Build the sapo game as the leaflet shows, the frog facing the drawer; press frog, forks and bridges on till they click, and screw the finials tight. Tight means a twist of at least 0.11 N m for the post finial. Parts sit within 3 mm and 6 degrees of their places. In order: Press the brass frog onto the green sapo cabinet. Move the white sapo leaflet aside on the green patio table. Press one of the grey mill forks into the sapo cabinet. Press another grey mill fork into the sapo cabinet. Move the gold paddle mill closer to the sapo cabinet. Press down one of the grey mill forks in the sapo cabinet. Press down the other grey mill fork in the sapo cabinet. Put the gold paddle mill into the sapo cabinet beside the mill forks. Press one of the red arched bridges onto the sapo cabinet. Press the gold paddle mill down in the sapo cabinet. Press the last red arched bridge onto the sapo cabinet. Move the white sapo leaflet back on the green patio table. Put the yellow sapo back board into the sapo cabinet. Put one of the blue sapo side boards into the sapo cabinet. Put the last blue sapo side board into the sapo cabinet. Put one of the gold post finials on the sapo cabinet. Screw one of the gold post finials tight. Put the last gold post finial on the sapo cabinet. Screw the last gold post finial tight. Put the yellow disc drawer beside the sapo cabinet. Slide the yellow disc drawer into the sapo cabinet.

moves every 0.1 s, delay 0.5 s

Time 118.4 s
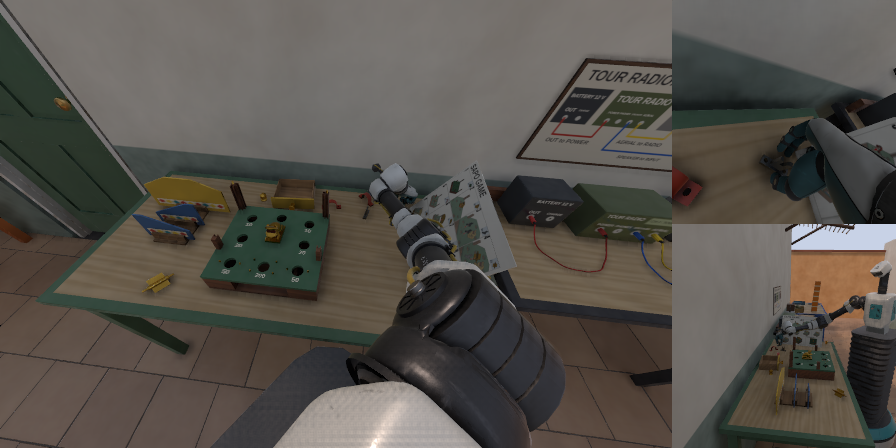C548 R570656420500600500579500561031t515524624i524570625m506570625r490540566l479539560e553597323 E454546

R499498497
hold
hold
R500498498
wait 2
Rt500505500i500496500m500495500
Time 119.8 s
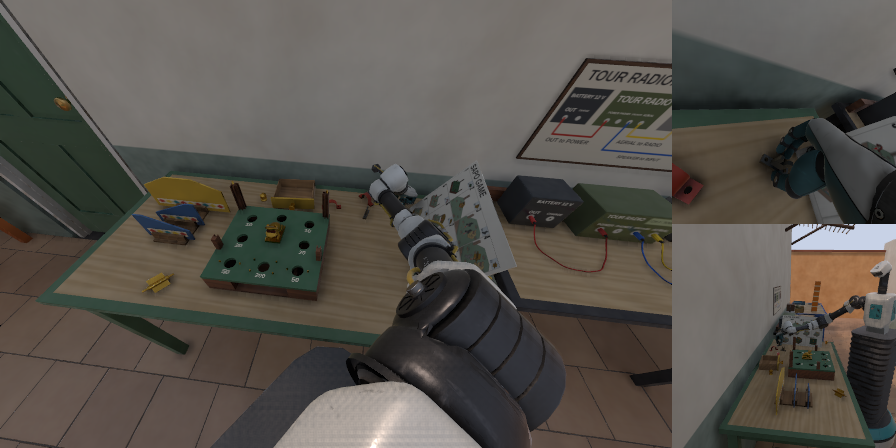C548 R570656420500600501579500561022t515529624i524566625m506565625r490540566l479539560e553597323 E454546

Ri500495500m500495500
Rt500504500i500495500m500494500
Rt500504500i500495500m500494500
Rt500502500i500495500m500499499
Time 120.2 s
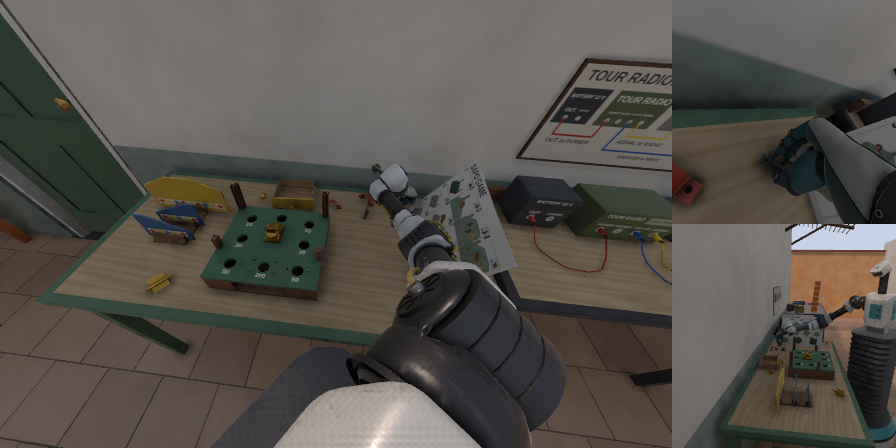C548 R570656420500600501579500561013t515532624i524561625m506559626r490540566l479539560e553597323 E454546

Rt500499500i500495500m500500499
Rt501507498i499498499m499495498r500500499l500500499
Rt501514496i499496498m499492497r500500497l501500497
Rt502520493i498494497m499490496
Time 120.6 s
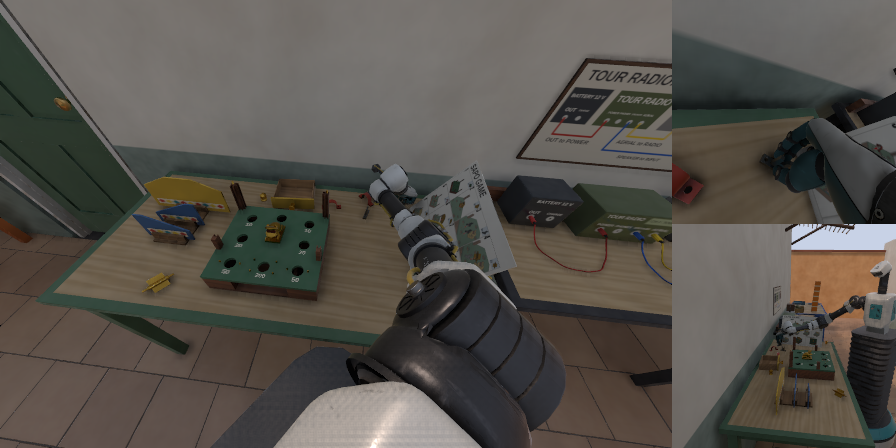C548 R570656420500600501579500561004t515535625i524556625m507554626r490540566l479539560e553597323 E454546

R499490498i498493497r500500497l501501497
R499476498i498492496m499490495r500500497l501500497
R493465496498496498500l501500498
R482463490495491495500t501517494m500490495r500500497l500500498
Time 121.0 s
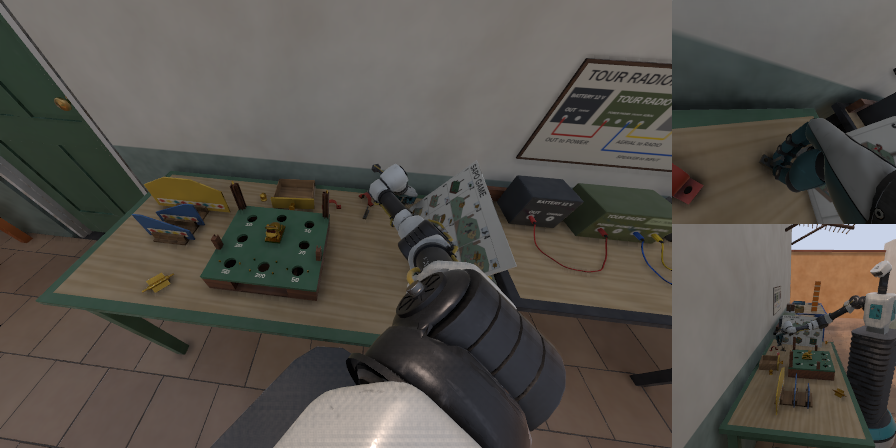C548 R570656420500600501579500561002t515536625i524554625m506553626r490540565l479539559e553597323 E454546

R473467484493486493500
R470470481492485493500r500501497l500500498
R471471479492484492500
R472473476492484492500i499492497r500501498l500501498
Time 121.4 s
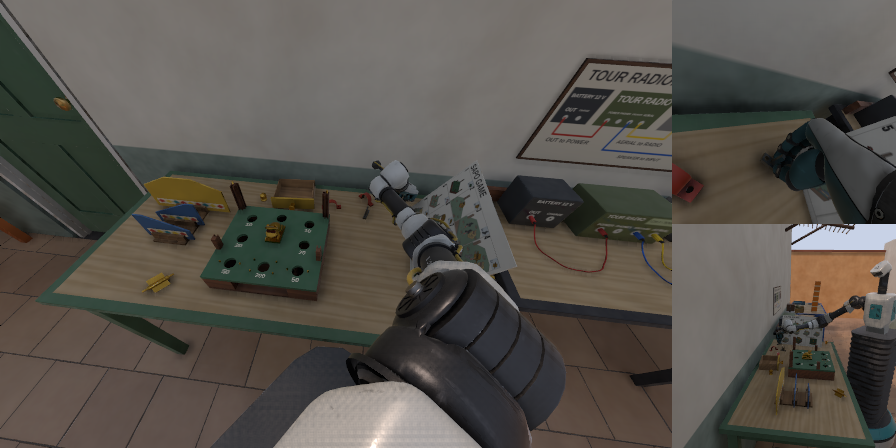C548 R569648420501600500578500563001t515537624i523554625m505552626r490540561l479539555e558595322 E454546

R474475473491484492500
R476476471491485492500
R476477469491485492500t500517494r500501499l500501499
R477479468491484492500
